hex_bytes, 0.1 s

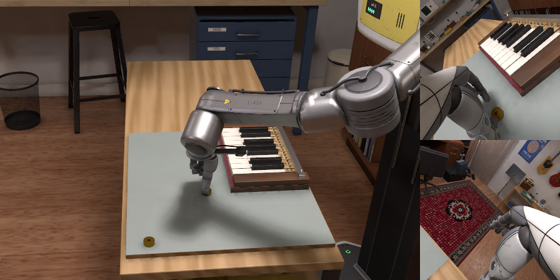R -98 217 1445, 0 100 0, -93 0 -37, 104, tips 9 -10 133, 25 112 135, 7 113 135, -11 113 131. L 15 770 1095, 0 100 1, 1 1 -100, 18, tips 16 -26 122, 17 -75 124, 6 -47 80, -11 -44 71. Camera 810, 2 51 86, 100 -3 0

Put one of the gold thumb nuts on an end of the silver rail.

8008008008008008000008008008008008008008008008008008008007FC804846800800800D36800800800800800800800800800800800800
